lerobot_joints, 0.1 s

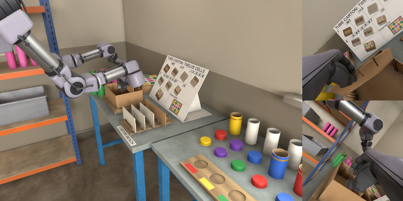R joints 27 -9 68 62 -76 -80, 569 32 934, 13 57 -81, 19 79 58, 21, tips 15 29 124, 22 65 125, 5 65 125, -11 40 66, -27 37 60. L joints 35 -11 63 -6 -59 -11, 678 153 940, 5 5 -100, -97 24 -4, 0, tips 15 -40 124, 21 -53 125, 5 -53 124, -11 -40 60, -27 -38 55. Torso joints 558. Base. Camera -69 -1011 1374, 58 71 -40, 76 -64 -4
{"right_j1.pos": 27.0, "right_j2.pos": -9.4, "right_j3.pos": 68.1, "right_j4.pos": 62.2, "right_j5.pos": -75.8, "right_j6.pos": -79.6, "right_grip.pos": 22, "right_thumb_x.pos": 14.7, "right_thumb_y.pos": 28.9, "right_thumb_z.pos": 123.9, "right_index_x.pos": 22.1, "right_index_y.pos": 64.9, "right_index_z.pos": 125.4, "right_middle_x.pos": 5.0, "right_middle_y.pos": 64.6, "right_middle_z.pos": 124.8, "right_ring_x.pos": -11.3, "right_ring_y.pos": 39.9, "right_ring_z.pos": 66.0, "right_little_x.pos": -27.0, "right_little_y.pos": 37.5, "right_little_z.pos": 59.6, "left_j1.pos": 34.5, "left_j2.pos": -11.4, "left_j3.pos": 63.4, "left_j4.pos": -5.8, "left_j5.pos": -59.4, "left_j6.pos": -10.8, "left_grip.pos": 0, "left_thumb_x.pos": 14.7, "left_thumb_y.pos": -40.0, "left_thumb_z.pos": 123.7, "left_index_x.pos": 20.9, "left_index_y.pos": -52.7, "left_index_z.pos": 125.0, "left_middle_x.pos": 5.0, "left_middle_y.pos": -52.8, "left_middle_z.pos": 124.2, "left_ring_x.pos": -11.4, "left_ring_y.pos": -40.2, "left_ring_z.pos": 60.3, "left_little_x.pos": -27.1, "left_little_y.pos": -37.5, "left_little_z.pos": 55.1, "t1.pos": 558.2, "forward.pos": 0.0, "left.pos": 0.0, "turn_left.pos": 0.0}

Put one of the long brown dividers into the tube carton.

{"right_j1.pos": 27.0, "right_j2.pos": -9.3, "right_j3.pos": 68.1, "right_j4.pos": 62.2, "right_j5.pos": -75.8, "right_j6.pos": -79.6, "right_grip.pos": 22, "right_thumb_x.pos": 14.7, "right_thumb_y.pos": 29.0, "right_thumb_z.pos": 123.9, "right_index_x.pos": 22.0, "right_index_y.pos": 64.7, "right_index_z.pos": 124.6, "right_middle_x.pos": 5.0, "right_middle_y.pos": 64.6, "right_middle_z.pos": 124.7, "right_ring_x.pos": -11.4, "right_ring_y.pos": 39.9, "right_ring_z.pos": 66.1, "right_little_x.pos": -27.2, "right_little_y.pos": 38.1, "right_little_z.pos": 59.1, "left_j1.pos": 35.1, "left_j2.pos": -10.3, "left_j3.pos": 63.6, "left_j4.pos": -2.3, "left_j5.pos": -60.6, "left_j6.pos": -11.3, "left_grip.pos": 0, "left_thumb_x.pos": 16.9, "left_thumb_y.pos": -56.6, "left_thumb_z.pos": 117.5, "left_index_x.pos": 19.9, "left_index_y.pos": -42.1, "left_index_z.pos": 120.4, "left_middle_x.pos": 5.0, "left_middle_y.pos": -44.7, "left_middle_z.pos": 119.7, "left_ring_x.pos": -11.4, "left_ring_y.pos": -40.7, "left_ring_z.pos": 57.7, "left_little_x.pos": -27.1, "left_little_y.pos": -38.0, "left_little_z.pos": 53.5, "t1.pos": 558.2, "forward.pos": 0.1, "left.pos": 0.2, "turn_left.pos": 0.0}
